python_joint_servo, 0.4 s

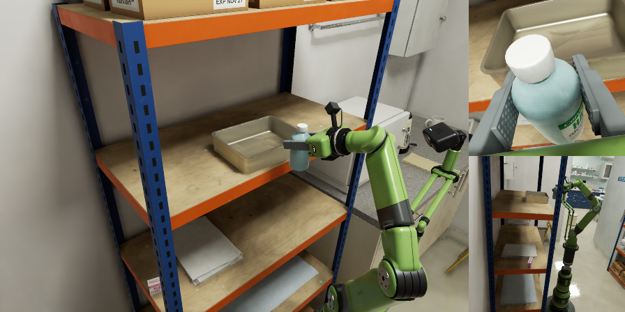R joints 36 -34 87 17 80 124, 252 -13 1469, 94 4 -35, 5 -100 1, 52. Camera -253 595 1875, 67 -54 -50, -63 -78 -1
arm.servo_j([0.630, -0.593, 1.527, 0.290, 1.398, 2.159])
arm.gripper.move(0.052)

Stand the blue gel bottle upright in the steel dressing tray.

arm.servo_j([0.391, -0.388, 1.193, 0.137, 1.451, 2.309])
arm.gripper.move(0.044)
